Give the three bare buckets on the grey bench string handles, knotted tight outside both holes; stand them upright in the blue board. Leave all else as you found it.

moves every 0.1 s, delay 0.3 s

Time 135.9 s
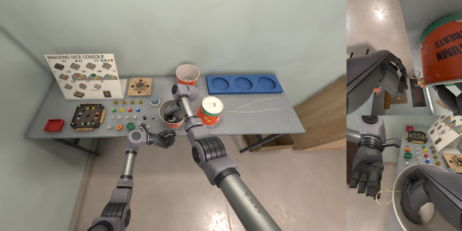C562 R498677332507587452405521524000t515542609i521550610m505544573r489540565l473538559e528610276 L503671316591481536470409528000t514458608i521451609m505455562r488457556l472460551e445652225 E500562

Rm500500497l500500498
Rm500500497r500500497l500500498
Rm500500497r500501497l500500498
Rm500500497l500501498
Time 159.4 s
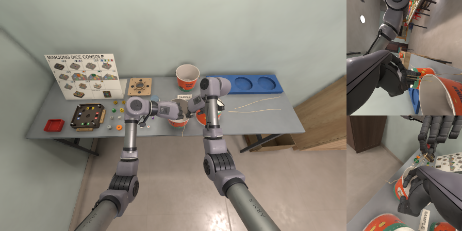C562 R530660337513599502402513485012t516528608i523566609m505543574r489540566l473537559e540627267 L506640331547571552414525544000t515459609i521451609m505455563r488457556l472460551e452642249 E500562

B500500549
B500500560
B500500564
B500500562
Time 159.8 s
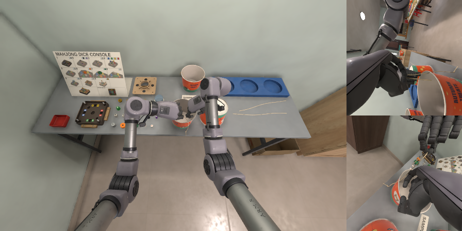C562 R528660338513599502402513483012t516528608i523566609m505543574r489540566l473537559e540627267 L503640331546571553413525542000t515459609i521451609m505455563r488457556l472460551e452642249 E500562

B500500554
B500500538
B500500518
hold
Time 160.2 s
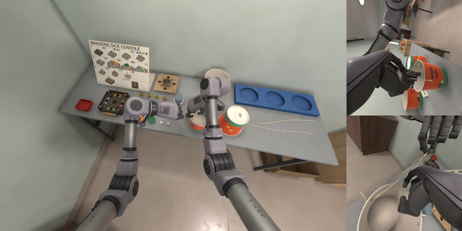C562 R524661339512599502403513481012t516528608i523566609m505543574r489540566l473537559e537627269 L500641332545571554412525540000t515459609i521451609m505455563r488457556l472460551e450643248 E500562

hold
hold
hold
hold
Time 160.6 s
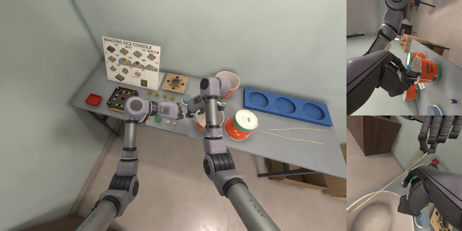C563 R534663337513599502402513486012t516528608i523566609m505543574r489540566l473537559e544629266 L510643330548571551414525545000t515459609i521451609m505455563r488457556l472460551e455644249 E500562

hold
R501508500
R502516501
R503522501
R503523501
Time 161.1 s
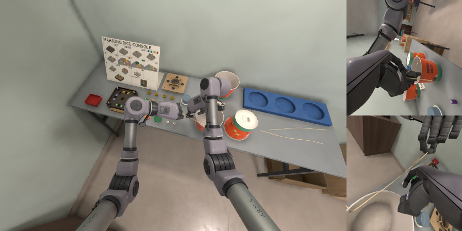C563 R534663337512599502402513486012t516528608i523566609m505543574r489540566l473537559e544629266 L510643330548571552414525545000t515459609i521451609m505455563r488457556l472460551e455644249 E500562

R503519501
R502511500
R501505500
hold
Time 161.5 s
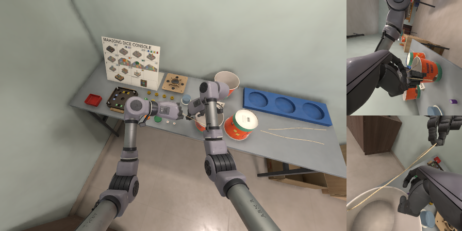C563 R535671337512599501402513486012t516528608i523566609m505543574r489540566l473537559e545630265 L510643330547571552414525545000t515459609i521451609m505455563r488457556l472460551e455644249 E500562

hold
hold
Rt500504500i500498500
Rt500506500i500495500
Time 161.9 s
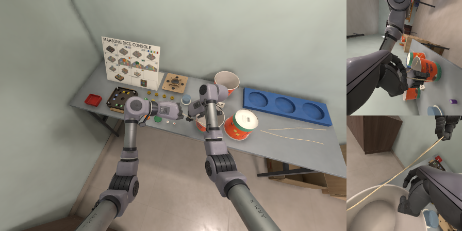C563 R535674337512599502402513486012t516528608i523566609m505543574r489540566l473537559e545631265 L510643330548571552414525545000t515459609i521451609m505455563r488457556l472460551e455644249 E500562

hold
Rt500503500i500495500
Ri500495500
Rt500498500i500495500
Rt500496500i500495500
Ri500495500
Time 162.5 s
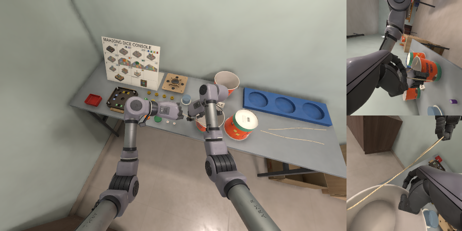C563 R535674337512599502402513486004t516533608i522560610m505544574r489540566l473537559e545631265 L510643330548571552414525545000t515459609i521451609m505455563r488457556l472460551e455644249 E500562

Ri500495500
Ri500495500
Rt500505499i500498499
Rt500503500i500499500
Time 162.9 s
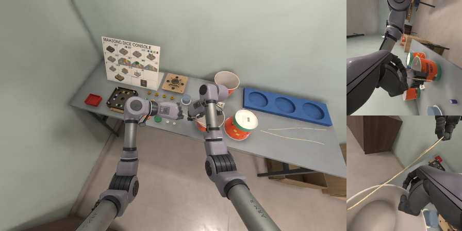C563 R535674337512599502402513486004t516530608i522555610m505544574r489540566l473537559e545631265 L510643330548571552414525545000t515459609i521451609m505455563r488457556l472460551e455644249 E500562

Rt500506500i500499500
Rt500506500
Rt500506500
Rt500502499i500498499
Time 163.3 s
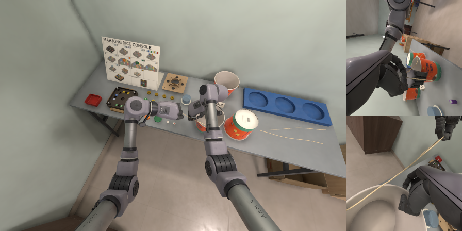C563 R535674337512599502402513486000t516532608i521551609m505544574r489540566l473537559e545631265 L510643330548571552414525545000t515459609i521451609m505455563r488457556l472460551e455644249 E500562

Rt501503498i500497498m500500497r500500497l500500498
hold
Rt501505498i500496498m500500497r500500497l500500497
Rt500505498m500500497r500500497
